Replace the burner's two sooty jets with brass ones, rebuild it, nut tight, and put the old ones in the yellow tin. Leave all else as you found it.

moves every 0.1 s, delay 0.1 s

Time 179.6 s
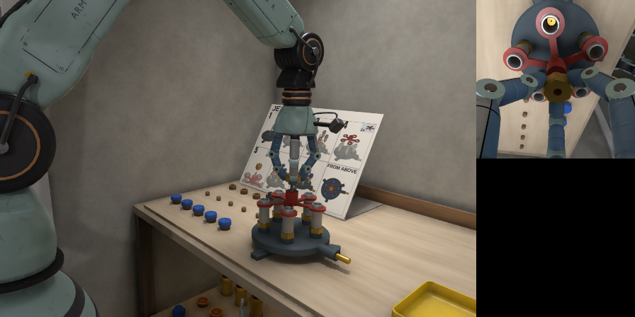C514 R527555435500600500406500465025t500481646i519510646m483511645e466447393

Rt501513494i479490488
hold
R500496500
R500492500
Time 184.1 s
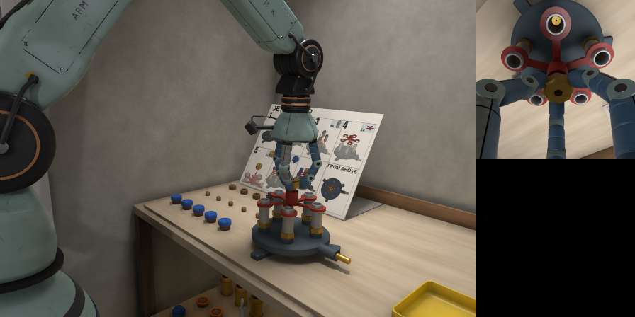C514 R526558434500600501565500576025t500482645i519512646m483511646e467447393

R499500499499554500500t501511495i478489488
R499500499499554500500t502511495
R499500500499554500500t502511495
R499500500499555499500t502511495
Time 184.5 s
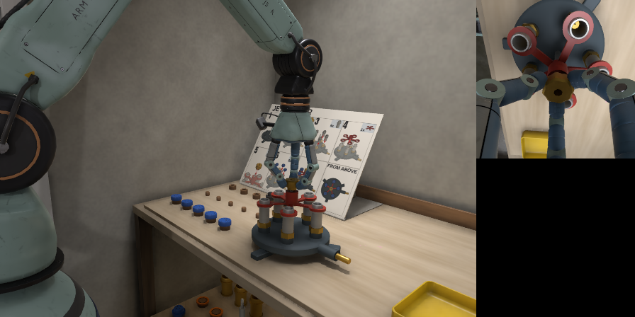C514 R526558434500600500600500504025t500481646i519511646m483511646e467447393

R499500500500555499500t502511495m515492493
R499500500500555500500t502511495
R499500500500554500500t502511495
R499500500499554500500t502511495
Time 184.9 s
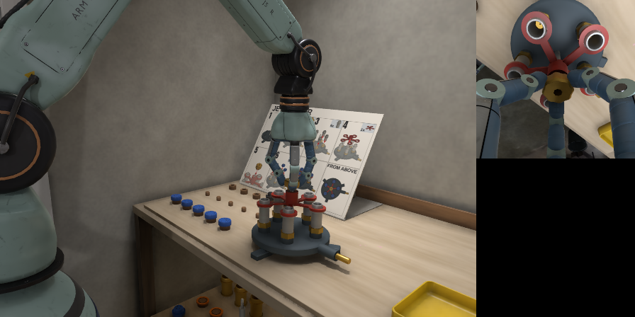C514 R526558435500600500571500430025t500481646i519511646m483511646e466447393

R500500500499555500500t502511495
R500500501499555500500t502511495
R500500500500554500500t502511495i478490488
R500500500500555499500t502511495
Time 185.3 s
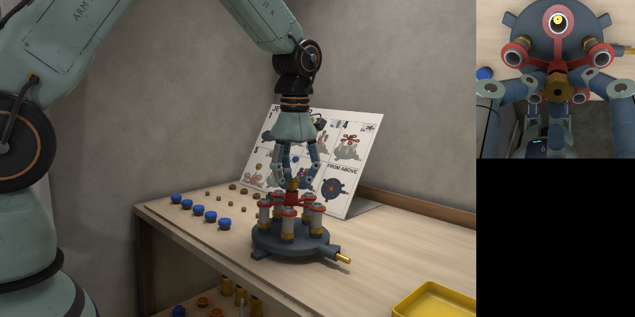C514 R526558435500600500496500400025t500481646i519511646m483511646e467447394

R500500500499553500500t502511495i477490488
R501500500499545500500t502512495i478490488
R501500500500534500500t502512495
R500500500500519500500t502512495m516493492
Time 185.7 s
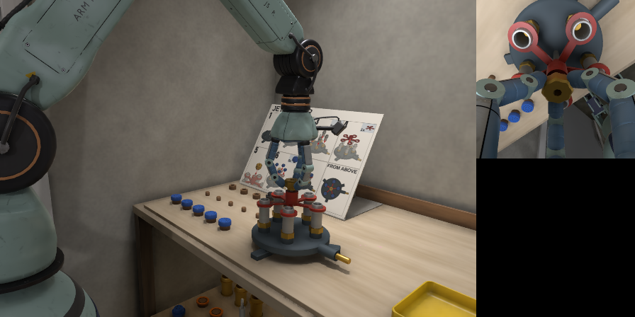C514 R526558435500600500435500424025t500481646i519511646m482510646e467448394

Rt502511495
Rt502512495
Rt502512495
R500500500500498500500t501509496i483492492m512495494
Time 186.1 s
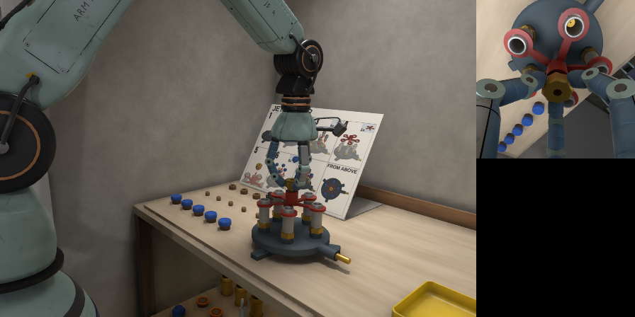C514 R526558435500600500431500428025t500481646i519511646m482510646e467448394

R499500499500488500500t500503499i494497498m504498499
R499500498500475500500t500499500i501500500m499501500
R499501498500462500500t500497500i503501500m498502500
R500501498500453500500t500496500i504502500m497504500
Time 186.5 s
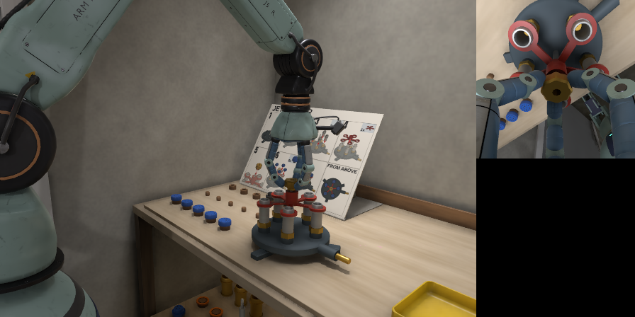C514 R526558435500600500460500408029t500478646i520512646m480511646e467447394

R500500499500449500500
R500500500500449501500i501501500
R500500500501449501500t500499499
R501500500501449500500m499500500
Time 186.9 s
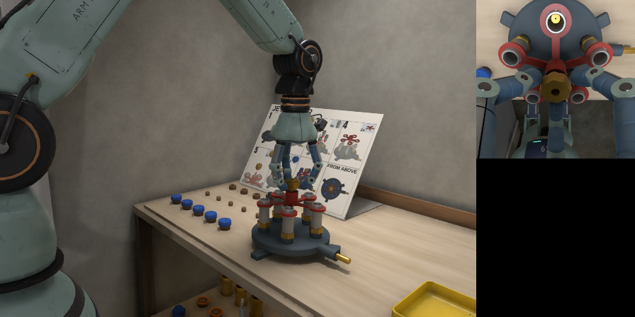C514 R526558434500600500535500406035t500475646i522514646m478514646e467448394

R500499500500449500500t500498500i501500500
R500500500500450500500m499500500
R500500500501449501500
R500500500501449501500
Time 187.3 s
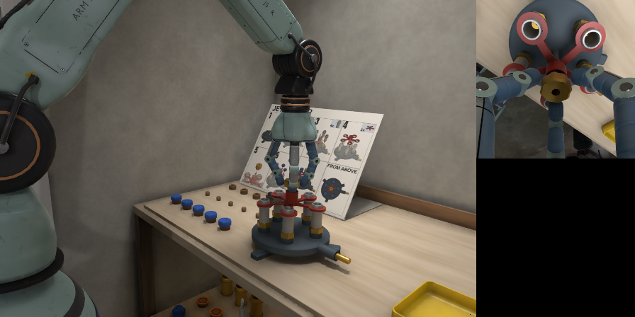C514 R526558434500600500590500457037t500474646i523514646m477513646e467447393

R500500500500448500500t500499500m499500500
R500500500500449500500
R500500500500449501500
R500500500500449501500
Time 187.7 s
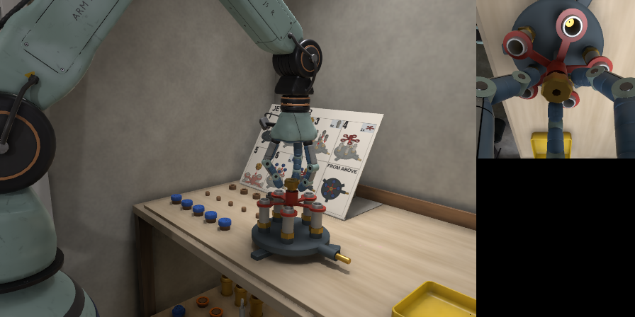C514 R526558434500600500594500533038t500473646i523514646m476513647e467447393

R500500500501449500500
R500500500501449500500
R500500500500449500500
R500500500500449500500
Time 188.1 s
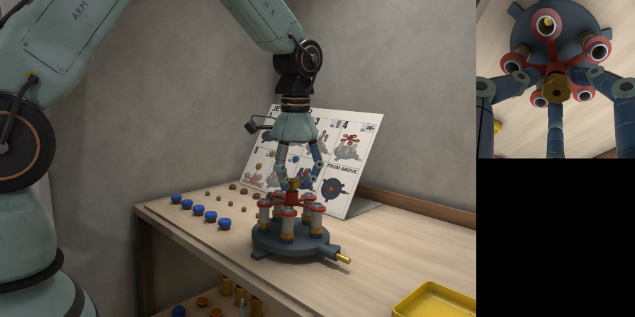C514 R526558434500600500544500590038t500473646i523514646m476513647e467447393

R500500500500449501500
R500500500500449501500
R500500500500448500500
R500500500501449500500
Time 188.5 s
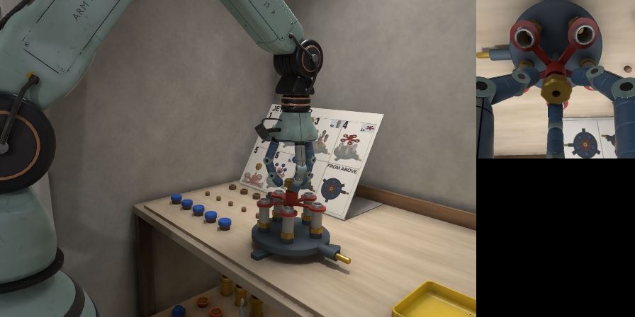C514 R526558434500600500468500595038t500473646i523514646m476513647e467447393

R500500500501449500500
R500500500500448500500
R500500500500448500500
R500500500500449500500
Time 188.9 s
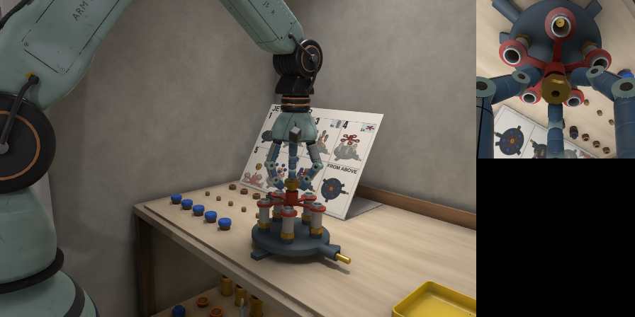C514 R526558434500600500411500546038t500473646i523514646m476513647e467447393

R500500500500449500500
R500500500500451501500t500504500i497498500m504498500
R500500500500458501500
R500500500501470500500t500504500i497498500m504498500
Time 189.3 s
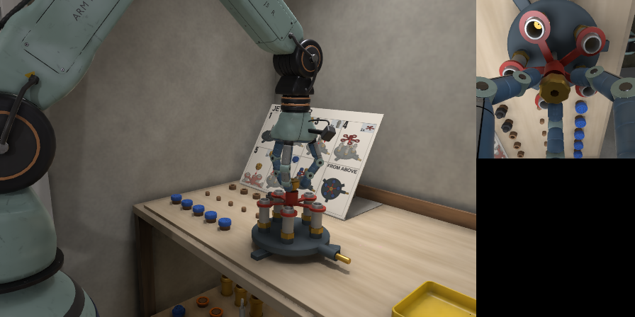C514 R526558434500600500403500476033t500476646i521512646m479512647e467448394

R500500500501495500500t500504500i497498500m504498500
R500500500500519500500t500504500i497498500m505498500
R500500500499537500500t500499500i496498500m500500499
R500500500499548500500i496498500m499499499
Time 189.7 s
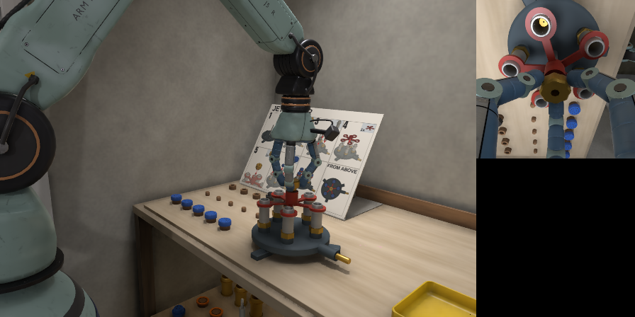C514 R526558435500600500400500495029t500477647i519511647m481512647e467447394

R500500499500550499500t500506498i494497498m508494497
R500500500500551499500t500513495i488494493m516490493
R500500501500552500500t500516493i482491489m521488489
R500500500499551500500t500514494i482492490m520487489
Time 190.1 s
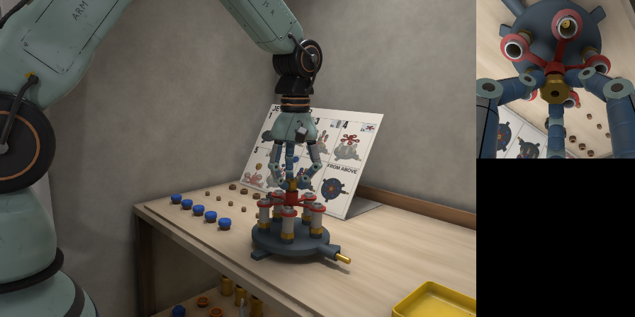C514 R526558434500600500425500566025t500480646i518508646m482512646e467447393

R500500500499551500500i481493490
R500500500500551500500
R500500500500551500500m518486489
R501500500499551500500
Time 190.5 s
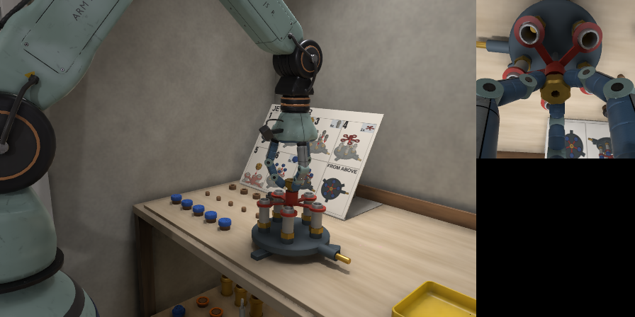C514 R526558435500600500493500600024t500480646i518508646m483512646e467447393

R501500500499551500500
R500500499500551499500
R501500499500551499500i480495490
R501500499500551500500
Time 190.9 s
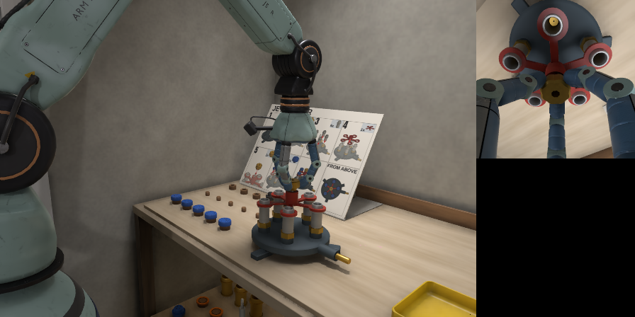C514 R526558435501600500564500577024t500480646i518508646m483512646e467447394

R501500499500552500500
R501500499499551500500
R500500499499551500500
R500500498500552500500
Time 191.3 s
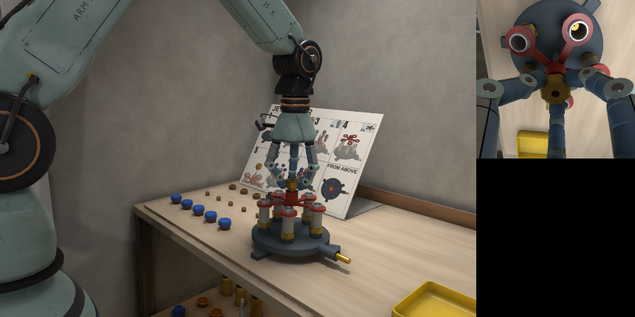C514 R526558435500600500599500510024t500480646i518508646m483512646e467448394

R500500498500552500500
R500500498499551500500i480496491m518485489
R500500498499552500500
R500500498500551499500
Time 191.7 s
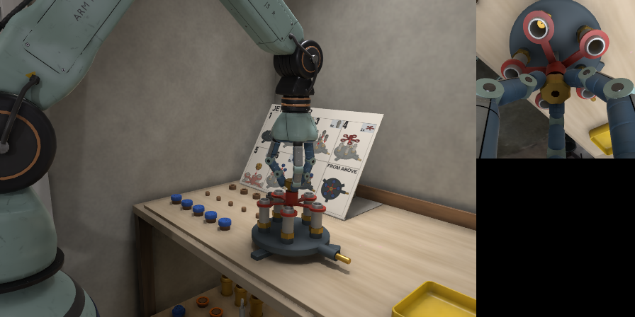C514 R526558435500600500577500436024t500480646i518508646m482511646e467448394

R499500498500550499500
R499500498499551500500
R499500499499551500500
R499500499499551500500
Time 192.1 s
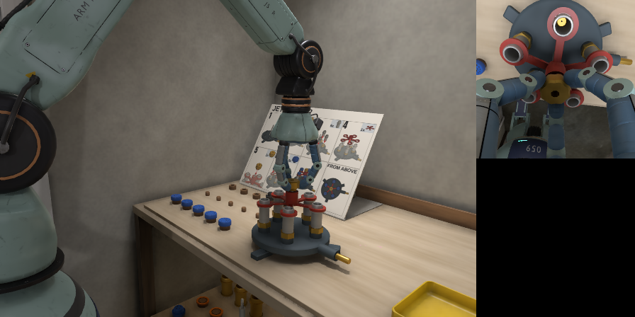C514 R527558435500600500512500401024t500480646i518508646m482511646e467448394

R499500499500552500500
R499500499500550500500
R498500499499542500500
R498500499499532500500
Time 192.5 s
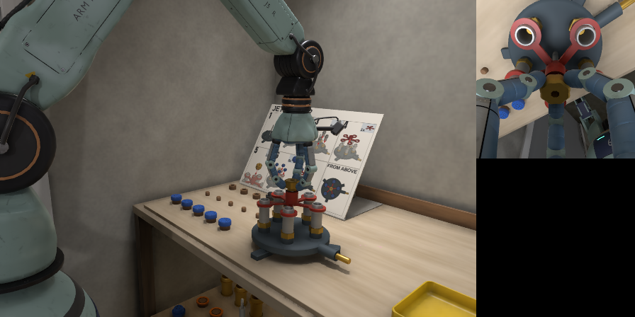C514 R527558435500600500443500418024t500480646i517508646m482511646e467448394

R499500500500518500500
R499500500500506500500
hold
hold
